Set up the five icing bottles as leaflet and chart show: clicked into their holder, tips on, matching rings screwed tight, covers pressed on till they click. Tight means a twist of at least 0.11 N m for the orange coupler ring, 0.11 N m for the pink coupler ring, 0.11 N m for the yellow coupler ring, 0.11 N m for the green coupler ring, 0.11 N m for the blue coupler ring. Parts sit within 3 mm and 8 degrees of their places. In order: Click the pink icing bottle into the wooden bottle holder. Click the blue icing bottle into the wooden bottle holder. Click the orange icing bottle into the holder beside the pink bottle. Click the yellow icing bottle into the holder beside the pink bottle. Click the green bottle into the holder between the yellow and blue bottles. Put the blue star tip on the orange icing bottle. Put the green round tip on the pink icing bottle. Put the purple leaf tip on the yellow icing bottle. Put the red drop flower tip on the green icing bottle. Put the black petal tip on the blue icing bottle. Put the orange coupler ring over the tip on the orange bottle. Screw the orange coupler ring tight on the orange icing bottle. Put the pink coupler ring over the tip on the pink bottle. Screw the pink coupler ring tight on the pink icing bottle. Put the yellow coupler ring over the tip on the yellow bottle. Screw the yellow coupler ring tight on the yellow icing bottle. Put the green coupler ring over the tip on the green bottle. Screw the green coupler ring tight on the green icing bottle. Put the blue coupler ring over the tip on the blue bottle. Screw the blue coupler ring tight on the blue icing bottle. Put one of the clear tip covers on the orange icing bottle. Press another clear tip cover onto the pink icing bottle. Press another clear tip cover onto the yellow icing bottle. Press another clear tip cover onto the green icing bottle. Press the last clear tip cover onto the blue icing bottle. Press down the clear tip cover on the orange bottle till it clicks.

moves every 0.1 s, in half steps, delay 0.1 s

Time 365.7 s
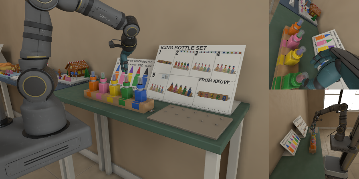C516 R483546469500600499478501598039t513513604i520565605m505565605e431475403

R389500588502478501500
R389500588502478501500
R391500589500478500500
R391500589500478500500
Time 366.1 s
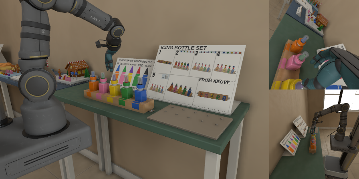C516 R464546484500600499465500594039t513513604i520565605m505565605e427475404

R391500589502478501500
R399500580502480501500
R414502568502484501500
R440502547502490501500
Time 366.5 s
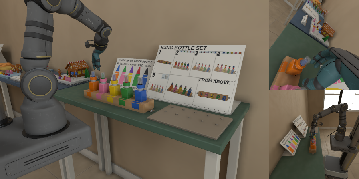C516 R445546499500600499454501589039t513513604i520565605m505565605e429476409

R468502527
hold
hold
hold
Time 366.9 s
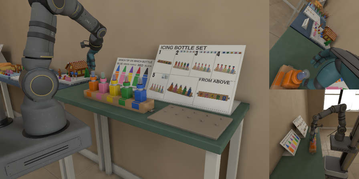C516 R439546504500600500451500587039t513513604i520565605m505565605e431477412

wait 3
R504498498
hold
hold
R503500499
R503500499
hold
R503502499
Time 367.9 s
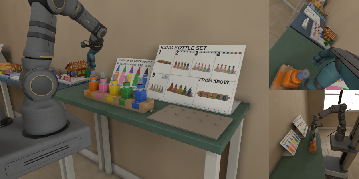C516 R440546504500600500451500587039t513513604i520565605m505565605e431477412

R501512498
R500526500t500503500i500497500m500497500
R500536500t500505500i500495500m500495500
R502538501t500507500i500493500m500493500
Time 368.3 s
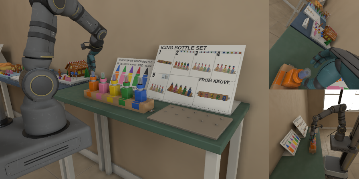C516 R440549504500600500451500587037t513514604i520564605m505563605e432477412

R502526501t500511500i500489500m500489500
Rt500501500i500499500m500499500
Rt500506499i499497499m500497499
R501500498t500501500i500496500m500496500
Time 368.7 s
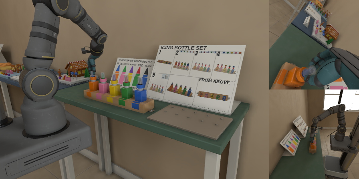C516 R440553504500600500451500587022t513522604i520556605m505556605e433478413

Rt500503500i500496500m500496500
Rt500502500i500497500m500497500
Rt500503499i500500499m500500499
Rt501509498i499497499m500497499
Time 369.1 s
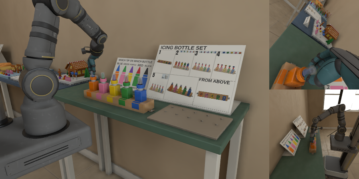C516 R440553504500600500451500587017t513523604i520553605m505552605e433478413

R501502498t501514496i499494498m500495498
R501504498i499493498
R501506498t501511497i499492498m500495498
R502508501t501508498i499493499
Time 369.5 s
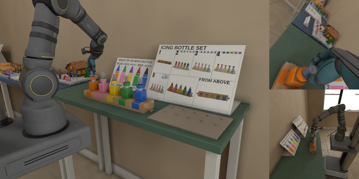C516 R440554504500600500451500587014t513526604i520554605m505551604e433478413

Rt501510497i499493498
Rt502512496i499493498m500495498
Rt502514496i499493498
R501506498
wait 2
R500508500
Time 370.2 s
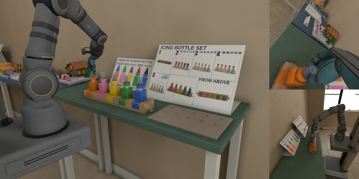C516 R440554504500600500451500587014t513526604i520553605m505551604e434478413

R500510500
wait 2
R500504500
R501498498
R500496500
R501492498
R500490500
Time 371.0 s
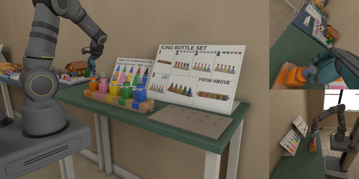C516 R440554504500600500451500587014t513526604i520553605m505551604e433478413

R503488499t502508498i499494498m500497499
hold
hold
hold
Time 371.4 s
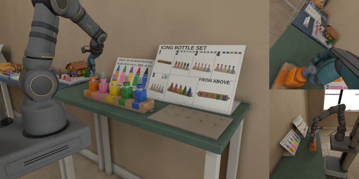C516 R440552504500600500451500587014t513525604i520553605m505551604e433477413

hold
R500502500
R500504500
R501508498
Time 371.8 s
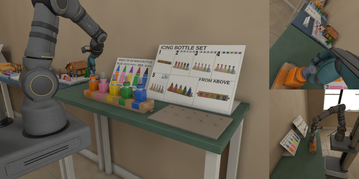C516 R440552504500600500451500587014t513525604i520553605m505551604e433477413

R501508498
R501510498
R501510498
Rt501510497
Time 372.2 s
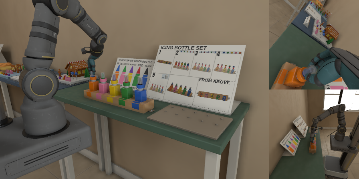C516 R440554504500600500451500587014t513525604i520553605m505551604e433478413

Rt501512496i499494498
R500506500t502514496i498493498m500496499
hold
Rt502514496
